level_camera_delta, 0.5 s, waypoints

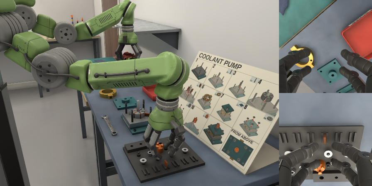R 64 423 588, -4 100 8, -93 -1 -37, 22, tips 18 -19 146, 18 19 147, -18 19 146, -18 -18 146. L -58 311 1187, 0 100 0, 95 0 -32, 55, tips 19 35 146, 18 -36 146, -18 -35 147, -18 35 146. Base. Camera 481, 0 38 93, 100 1 0

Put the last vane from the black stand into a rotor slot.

R500508498499501499497t500503500i500497500m500498500r500501500 L500500501500500500499t500500500i500499500m500500500r500500500 B500500500
